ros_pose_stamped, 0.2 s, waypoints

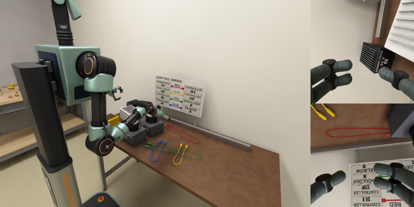R 508 -267 234, 81 -6 -59, 8 100 1, 40, tips 0 -33 133, 12 24 131, -12 24 131. L 601 327 240, 88 -13 -46, -47 -12 -87, 39, tips 0 34 133, 12 -22 130, -12 -22 130. Base. Camera -263 -797 717, 72 58 -38, 64 -77 2
right_pose: {position: {x: 0.5075, y: -0.2669, z: 0.2343}, orientation: {x: 0.039, y: 0.889, z: -0.012, w: 0.455}}
right_gripper: {position: 0.0405}
right_thumb: {thumb_x: 0.0000, thumb_y: -0.0334, thumb_z: 0.1326}
right_index: {index_x: 0.0115, index_y: 0.0241, index_z: 0.1306}
right_middle: {middle_x: -0.0115, middle_y: 0.0241, middle_z: 0.1306}
left_pose: {position: {x: 0.6009, y: 0.3269, z: 0.2396}, orientation: {x: -0.615, y: 0.592, z: -0.425, w: 0.301}}
left_gripper: {position: 0.0386}
left_thumb: {thumb_x: 0.0000, thumb_y: 0.0335, thumb_z: 0.1327}
left_index: {index_x: 0.0115, index_y: -0.0222, index_z: 0.1303}
left_middle: {middle_x: -0.0115, middle_y: -0.0222, middle_z: 0.1303}
base: {forward: 0.0000, left: 0.0000, turn_left: 0.000}

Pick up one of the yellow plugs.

right_pose: {position: {x: 0.5077, y: -0.2669, z: 0.2342}, orientation: {x: 0.039, y: 0.889, z: -0.011, w: 0.455}}
right_gripper: {position: 0.0293}
right_thumb: {thumb_x: 0.0000, thumb_y: -0.0262, thumb_z: 0.1299}
right_index: {index_x: 0.0115, index_y: 0.0195, index_z: 0.1306}
right_middle: {middle_x: -0.0115, middle_y: 0.0195, middle_z: 0.1306}
left_pose: {position: {x: 0.6090, y: 0.3286, z: 0.2401}, orientation: {x: -0.552, y: 0.663, z: -0.331, w: 0.382}}
left_gripper: {position: 0.0287}
left_thumb: {thumb_x: 0.0000, thumb_y: 0.0263, thumb_z: 0.1290}
left_index: {index_x: 0.0115, index_y: -0.0188, index_z: 0.1304}
left_middle: {middle_x: -0.0115, middle_y: -0.0188, middle_z: 0.1304}
